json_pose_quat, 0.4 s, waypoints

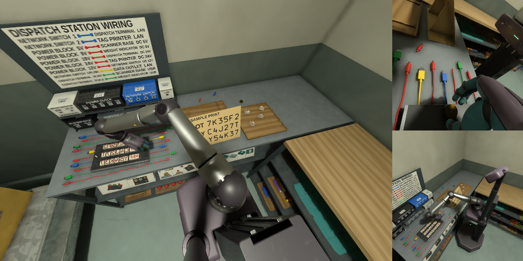R 470 316 60, 12 -6 -99, -57 -82 -2, 34, tips 15 22 124, 23 70 125, 6 71 125, -10 41 65, -22 40 58. Base. Camera 11 134 772, 53 -18 -82, -32 -95 0
{"arm": {"position": [0.470, 0.316, 0.060], "rotation": [0.011, 0.951, -0.301, 0.066], "gripper": 0.034, "thumb": [0.015, 0.022, 0.124], "index": [0.023, 0.070, 0.125], "middle": [0.006, 0.071, 0.125], "ring": [-0.010, 0.041, 0.065], "little": [-0.022, 0.040, 0.058]}, "base": [0.000, 0.000, 0.000]}

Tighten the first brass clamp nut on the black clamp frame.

{"arm": {"position": [0.473, 0.314, 0.061], "rotation": [-0.021, 0.964, 0.250, 0.088], "thumb": [0.014, 0.021, 0.124], "little": [-0.022, 0.040, 0.059]}}
